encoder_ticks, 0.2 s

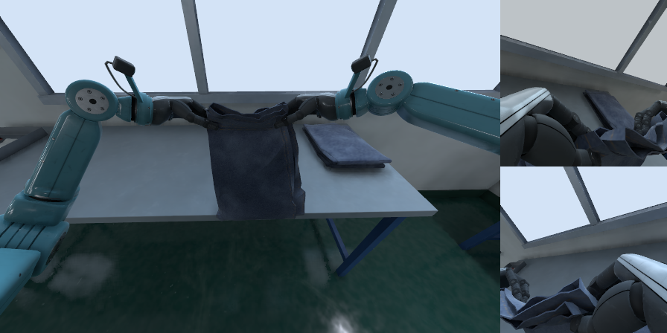R joints 110 48 -90 92 131 -36 42, 579 -67 306, -27 87 -41, 96 24 -12, 3, tips 11 39 124, 19 54 125, 4 58 125. L joints 68 33 -25 101 81 -70 66, 569 87 306, -16 -90 -41, -99 12 12, 1, tips 14 -35 125, 21 -50 125, 9 -52 127. Torso joints 225. Base. Head 0 40. Camera 188 0 488, 77 0 -64, 0 -100 0
3298,2589,1022,3098,3535,1639,2529,3,11,39,124,19,54,125,4,58,125,2817,2424,1763,3202,2971,1246,2796,1,14,-35,125,21,-50,125,9,-52,127,225,0,0,2048,2048,2503

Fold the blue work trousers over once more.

3298,2590,1023,3098,3535,1638,2528,0,18,66,111,20,39,118,5,49,121,2818,2424,1763,3202,2972,1246,2795,0,19,-68,110,19,-33,116,5,-39,120,225,0,0,2048,2048,2503
